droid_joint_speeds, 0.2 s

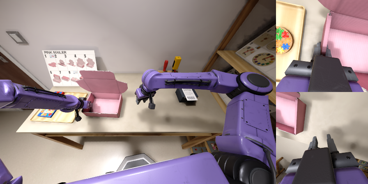R joints 104 47 81 123 -63 -87 89, 438 -86 151, 19 18 -97, 23 -96 -14, 34. L joints 135 20 2 112 18 5 -51, 551 279 24, 48 -11 -87, -24 -97 -1, 13. Torso joints 704. Base. Camera 126 -14 616, 63 -11 -77, -17 -99 0

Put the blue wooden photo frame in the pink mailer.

[0.00, 0.00, 0.00, -0.01, 0.02, 0.00, 0.01, 0.64, 0.01, 0.01, 0.00, 0.00, -0.01, 0.00, 0.00, 0.96, 0.000, 0.000, 0.000, 0.00]
